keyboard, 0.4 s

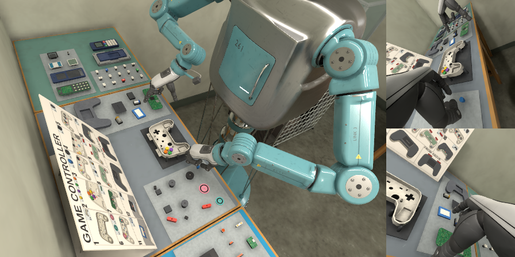R -22 687 718, 0 100 -1, -97 0 -23, 72, tips 15 -12 123, 15 105 124, 6 44 74. L 127 726 455, -1 100 0, 91 1 -42, 6, tips 18 -32 106, 18 -62 108, 7 -43 74. Base. Camera 756, 12 76 64, 99 -15 0

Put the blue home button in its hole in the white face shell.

L> d1 f3
